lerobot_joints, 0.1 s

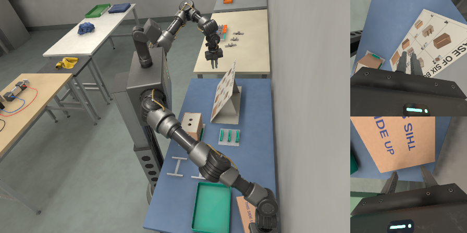R joints 71 50 -119 30 -55 29 -10, 485 -685 35, 0 0 -100, 100 4 0, 60. L joints 122 51 -122 125 -74 13 78, 431 348 297, 0 0 -100, 99 13 0, 12. Torso joints 877. Base. Camera 288 -1066 1222, -11 72 -69, 99 -2 -17
{"right_j1.pos": 71.5, "right_j2.pos": 50.0, "right_j3.pos": -118.6, "right_j4.pos": 29.8, "right_j5.pos": -54.8, "right_j6.pos": 28.8, "right_j7.pos": -10.1, "right_grip.pos": 55, "left_j1.pos": 122.1, "left_j2.pos": 50.9, "left_j3.pos": -121.6, "left_j4.pos": 125.0, "left_j5.pos": -74.1, "left_j6.pos": 12.9, "left_j7.pos": 77.7, "left_grip.pos": 11, "t1.pos": 877.4, "forward.pos": 0.0, "left.pos": 0.0, "turn_left.pos": 0.0}

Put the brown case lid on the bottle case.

{"right_j1.pos": 70.0, "right_j2.pos": 49.8, "right_j3.pos": -117.3, "right_j4.pos": 30.3, "right_j5.pos": -53.8, "right_j6.pos": 27.6, "right_j7.pos": -9.3, "right_grip.pos": 55, "left_j1.pos": 122.2, "left_j2.pos": 51.0, "left_j3.pos": -121.6, "left_j4.pos": 125.0, "left_j5.pos": -74.1, "left_j6.pos": 12.9, "left_j7.pos": 77.8, "left_grip.pos": 11, "t1.pos": 877.5, "forward.pos": 0.0, "left.pos": 0.0, "turn_left.pos": 0.0}
